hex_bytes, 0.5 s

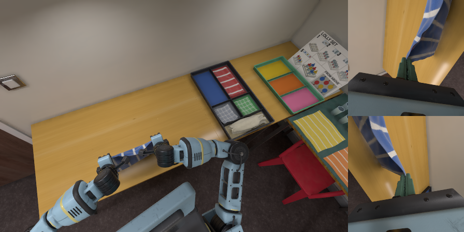R -59 861 312, -26 76 59, -31 -64 70, 2. L -271 860 213, -26 76 59, 31 65 -70, 2. Base. Camera 1943, 4 89 46, 100 -4 0

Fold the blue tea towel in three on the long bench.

7FCB0471773780880AFFF8195007398CE8097FAFFF800800800
